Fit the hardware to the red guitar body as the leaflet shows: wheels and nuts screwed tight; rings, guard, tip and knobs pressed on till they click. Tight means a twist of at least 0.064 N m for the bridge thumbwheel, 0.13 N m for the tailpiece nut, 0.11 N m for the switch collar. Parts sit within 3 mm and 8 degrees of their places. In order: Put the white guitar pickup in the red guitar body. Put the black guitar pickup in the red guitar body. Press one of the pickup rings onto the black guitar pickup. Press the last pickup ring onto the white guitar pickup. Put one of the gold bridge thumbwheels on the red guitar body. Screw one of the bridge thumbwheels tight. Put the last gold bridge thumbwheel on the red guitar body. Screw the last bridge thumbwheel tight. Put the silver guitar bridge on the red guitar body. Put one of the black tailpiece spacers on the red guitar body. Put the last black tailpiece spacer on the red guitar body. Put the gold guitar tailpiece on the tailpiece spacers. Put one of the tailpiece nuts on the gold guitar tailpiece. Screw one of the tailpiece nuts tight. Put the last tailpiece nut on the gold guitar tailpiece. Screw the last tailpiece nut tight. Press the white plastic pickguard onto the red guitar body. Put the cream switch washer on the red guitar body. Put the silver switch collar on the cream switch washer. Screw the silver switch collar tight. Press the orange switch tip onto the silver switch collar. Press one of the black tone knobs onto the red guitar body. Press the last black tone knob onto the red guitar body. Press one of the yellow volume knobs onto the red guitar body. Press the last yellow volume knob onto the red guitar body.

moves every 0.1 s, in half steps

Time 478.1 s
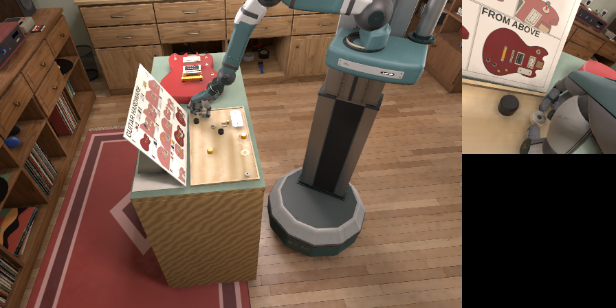C547 R463722516492598480409500541014t518527607i517567608m506544575e532592512

Rt500504500i500495500
Rt500502500i501495500
Ri501495500
Rt500497500i501495500
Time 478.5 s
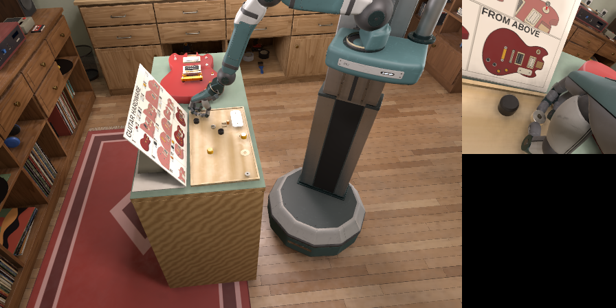C547 R463722516492598480409500541008t518530607i519561608m506544575e532591512

Rt500498500i500499500
Rt500502499i500499499m500500498
Ri500498498m501500497
Rt500504498i500496498
